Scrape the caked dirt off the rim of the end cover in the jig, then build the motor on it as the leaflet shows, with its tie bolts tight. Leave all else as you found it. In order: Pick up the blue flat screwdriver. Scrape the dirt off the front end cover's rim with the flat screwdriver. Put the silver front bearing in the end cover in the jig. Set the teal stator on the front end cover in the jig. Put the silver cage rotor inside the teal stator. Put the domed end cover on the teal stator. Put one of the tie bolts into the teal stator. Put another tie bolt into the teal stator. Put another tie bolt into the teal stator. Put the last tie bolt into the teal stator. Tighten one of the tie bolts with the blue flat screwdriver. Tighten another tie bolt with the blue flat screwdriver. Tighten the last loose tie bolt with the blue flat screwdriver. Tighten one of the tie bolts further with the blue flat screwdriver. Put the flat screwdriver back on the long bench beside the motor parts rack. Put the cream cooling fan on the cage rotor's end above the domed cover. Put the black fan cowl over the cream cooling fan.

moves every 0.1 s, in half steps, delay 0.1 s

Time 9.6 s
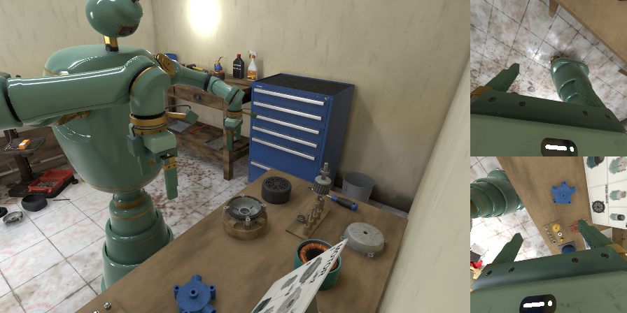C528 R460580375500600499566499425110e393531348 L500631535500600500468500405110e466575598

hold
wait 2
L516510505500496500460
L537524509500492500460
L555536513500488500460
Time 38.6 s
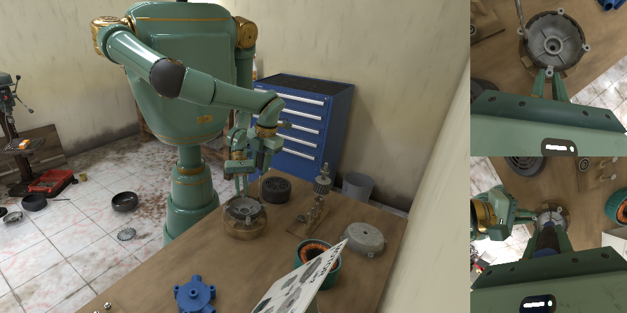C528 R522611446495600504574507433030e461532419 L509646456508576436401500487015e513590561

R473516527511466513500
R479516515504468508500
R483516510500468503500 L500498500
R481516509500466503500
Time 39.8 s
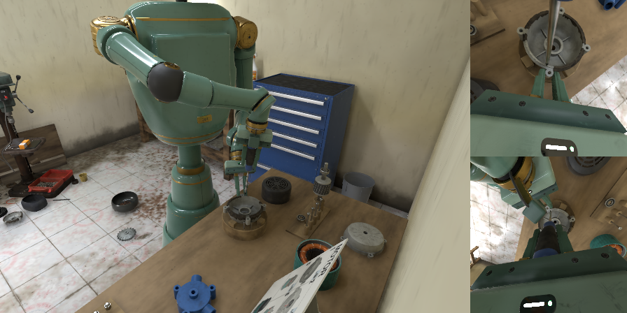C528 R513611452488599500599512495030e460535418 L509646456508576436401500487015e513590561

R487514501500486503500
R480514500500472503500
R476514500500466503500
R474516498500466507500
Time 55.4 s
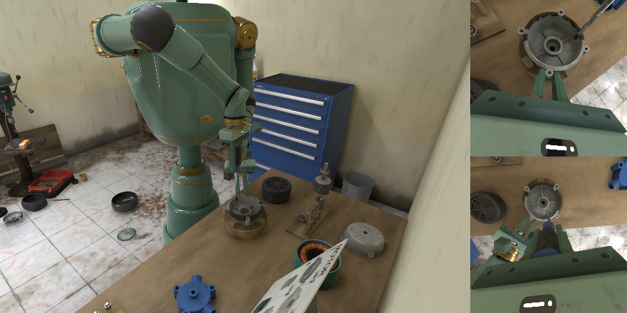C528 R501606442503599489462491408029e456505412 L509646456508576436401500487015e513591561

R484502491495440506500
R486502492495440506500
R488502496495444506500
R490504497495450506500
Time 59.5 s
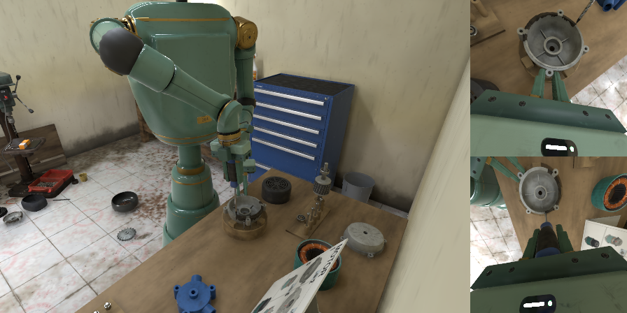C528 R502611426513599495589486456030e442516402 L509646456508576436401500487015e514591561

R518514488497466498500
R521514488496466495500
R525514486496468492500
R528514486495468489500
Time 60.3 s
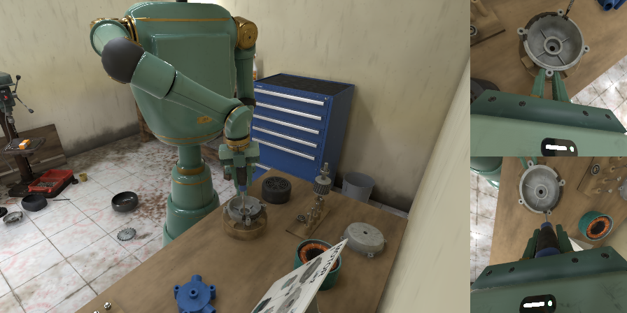C528 R508611423513599500599487503030e443519403 L509646456508576436401500487015e513591561

hold
hold
R512508501501486496500
R520510500501472496500
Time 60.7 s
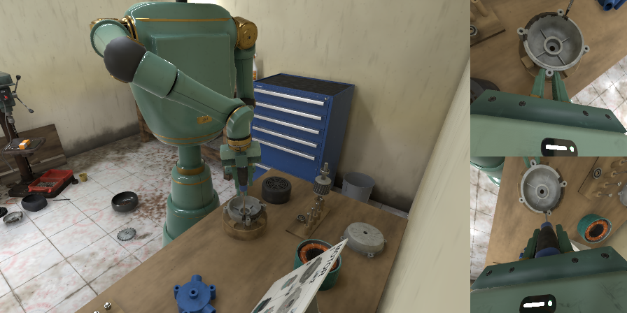C528 R508611423512599501599488505030e444520403 L509646456508576436401500487015e513591561

R524510500500468493500
R525510503500468490500
R528510503501466488500
R518510503502466497500
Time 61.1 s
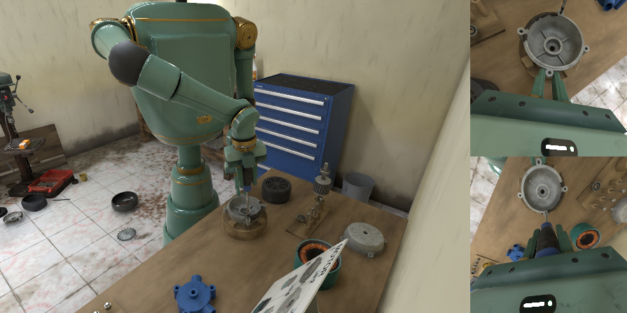C528 R512611423513599504595486529030e445523404 L509646456508576436401500487015e513591561

R515510506500468500500
R515510506500468500500
R516510509500468500500
R515510511500466500500
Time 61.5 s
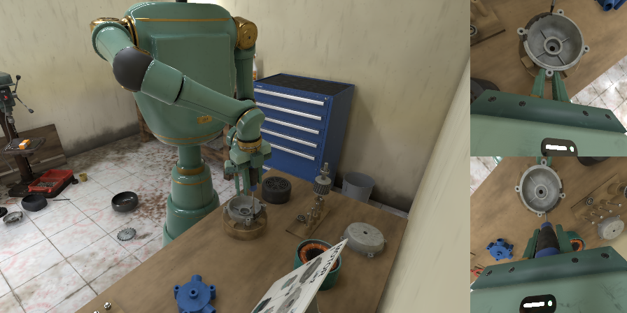C528 R516611424512599508584486552030e447526406 L509646456508576436401500487015e513591561

R515510511500466500500
R513510509500468500500
R507510507500480500500
hold
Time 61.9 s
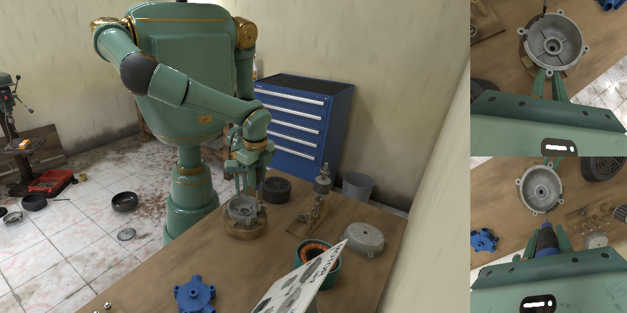C528 R519611425510599510570486570030e449528408 L509646456508576436401500487015e513591561

hold
R505510506503486500500e510506507
R511512513502472501500
R514512518501468498500
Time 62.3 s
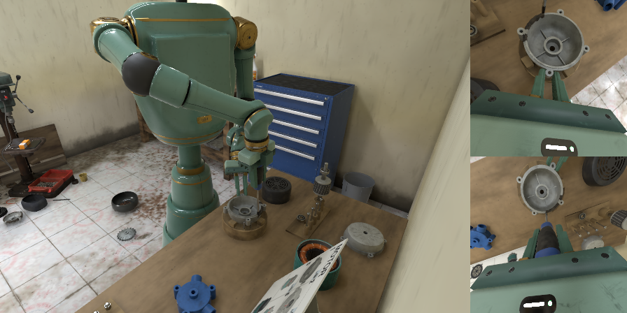C528 R519611426508599510564487576030e452528409 L509646456508576436401500487015e513591561

R515512521504466495500
R515512523506466495500
R517512527509468494500
R517512532510466493500
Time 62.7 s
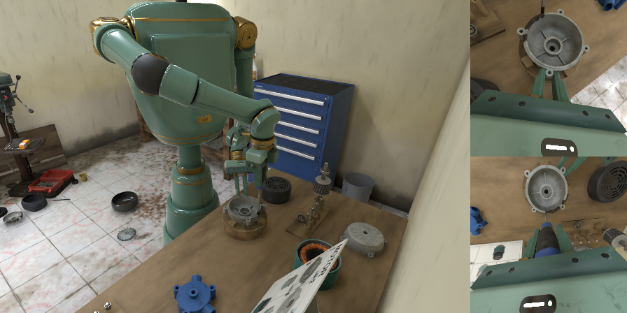C528 R522611427503600508544491590030e455530412 L509646456508576436401500487015e513591561

R506512522507466497500
R504512518503466500500
R504512518502470501500
R502512514502480501500
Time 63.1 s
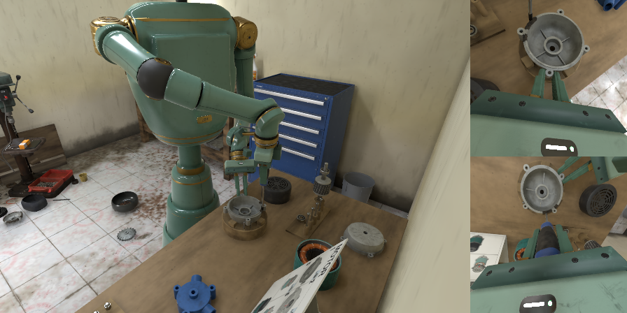C528 R524611432503599513519486597030e457532414 L509646456508576436401500487015e513591561

hold
hold
R497514510502486501500
R500514517502472501500
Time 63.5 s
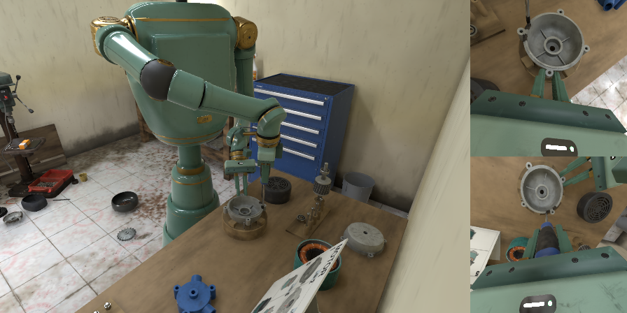C528 R525611433502599513512487598030e457533415 L509646456508576436401500487015e513591561

R498514523504466501500e511510513
R498514526506466502500
R498514530509468501500
R495514534510470503500
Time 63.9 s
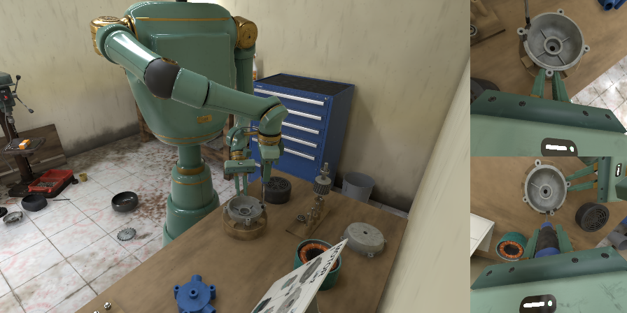C528 R525611435499600509488491599030e460532417 L509646456508576436401500487015e513590561

R495514538514482505500
R493514540515494506500
R492516539517498507500
R490516537517498507500
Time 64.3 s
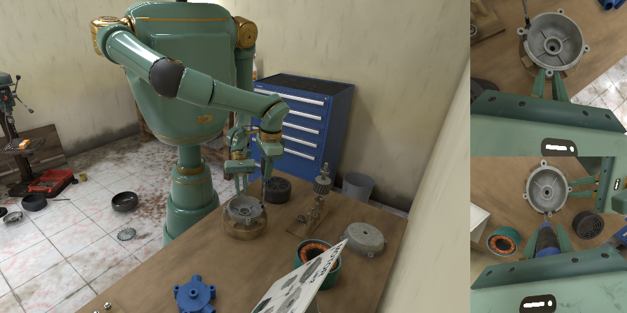C528 R525611438497600505478494597031e462532419 L509646456508576436401500487015e513590561

R489516532
hold
hold
R494514515
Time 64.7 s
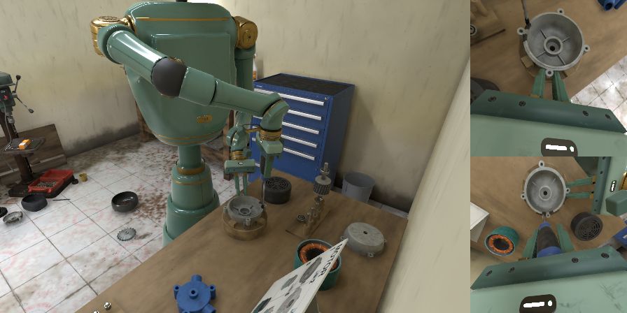C528 R525611439496600504477495597032e462532419 L509646456508576436401500487015e513590561

R497514508519502504500
R497514500519502501500
R499514492516502499500
R499512487513512499500
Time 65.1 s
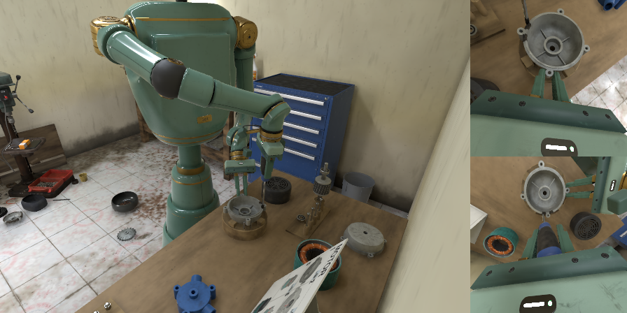C528 R526611438496599509478490597032e461533418 L509646456508576436401500487015e514590561

R499512484508524499500
R497510483504532498500
R494508481501534498500 L500500500
R493504483502532501500e489490487
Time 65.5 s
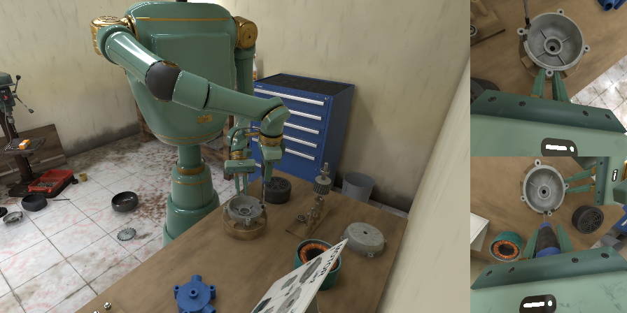C528 R525611434500599514495486599030e458534416 L509646456508576436401500487015e513590561

R493498485500530503500
R492492487499528502500
R492488487500526500500
R491490489500524500500
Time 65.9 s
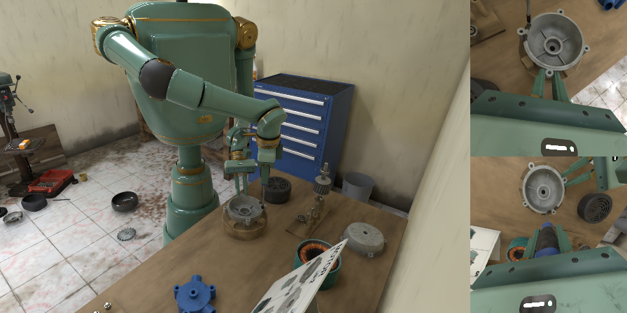C528 R524611431503599514517486597029e455531413 L509646456508576436401500488015e513591561

R491494491500520500500
hold
R500498500
hold
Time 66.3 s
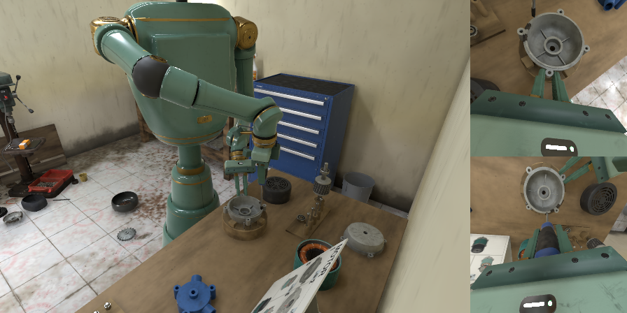C528 R523610429504599514528485595029e454530411 L509646456509576436401500487015e513591561

hold
hold
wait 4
R496504502500510500500
R495508504500518500500
